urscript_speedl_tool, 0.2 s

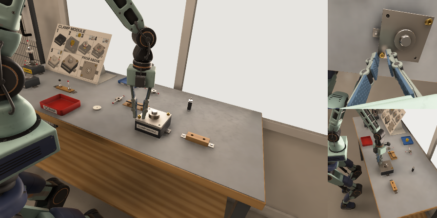R -53 388 638, 0 100 0, 100 0 -1, 21. Base. Camera 468, 5 49 87, 99 -11 0

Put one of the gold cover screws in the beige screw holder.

speedl(in_tool([0.000, 0.000, 0.000, 0.01, 0.01, 1.40]), a=5)
rq_move(255)
set_base([0.000, 0.000, 0.00])
